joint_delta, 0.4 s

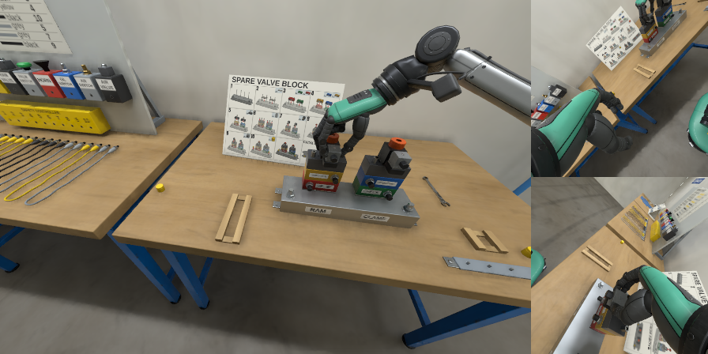R joints 99 62 -69 96 114 -78 -41, 527 -213 201, 3 2 -100, 26 97 2, 22, tips 15 30 124, 24 66 125, 6 67 125, -10 43 56, -22 42 51. L joints 99 124 -40 134 133 -84 -8, 269 329 302, -1 0 -100, -86 50 1, 55, tips 15 -12 124, 24 -81 125, 6 -82 126, -9 -40 66, -22 -39 59. Torso joints 176. Base. Camera 183 -10 429, 76 -10 -65, -11 -99 2

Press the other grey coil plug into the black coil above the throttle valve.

R496497499496498501498485t506533486i498481493m499483493r500499500l500500500 L499499501499500500501500t500500500i500499500m500500500r500500499l500500500
